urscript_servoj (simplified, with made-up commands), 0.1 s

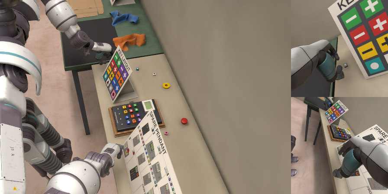R joints 31 90 -73 133 49 -16 3, 310 -293 877, 4 5 -100, 58 81 6, 70, tips 21 13 153, 30 103 155, 6 104 155. L joints 58 86 -106 124 -15 -47 113, 413 452 823, 17 1 -99, -96 -23 -17, 13, tips 24 -35 133, 26 -81 135, 9 -54 93. Torso joints 569. Base. Camera 275 -1004 2094, 17 65 -74, 97 -24 1
right: servoj([0.5370, 1.5671, -1.2784, 2.3300, 0.8592, -0.2863, 0.0485])
right: rq_move(105)
right: set_thumb([0.021, 0.013, 0.153])
right: set_index([0.030, 0.103, 0.155])
right: set_middle([0.006, 0.104, 0.155])
left: servoj([1.0141, 1.4981, -1.8580, 2.1604, -0.2546, -0.8277, 1.9698])
left: rq_move(228)
left: set_thumb([0.024, -0.035, 0.133])
left: set_index([0.026, -0.081, 0.135])
left: set_middle([0.009, -0.054, 0.093])
set_torso([0.569])
set_base([0.000, 0.000, 0.0000])

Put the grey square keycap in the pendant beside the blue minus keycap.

right: servoj([0.5361, 1.5677, -1.2793, 2.3296, 0.8579, -0.2838, 0.0490])
left: servoj([0.9741, 1.4418, -1.8672, 2.1279, -0.3065, -0.8946, 2.0176])
left: rq_move(227)
left: set_thumb([0.024, -0.034, 0.134])
set_base([0.000, 0.000, 0.0001])
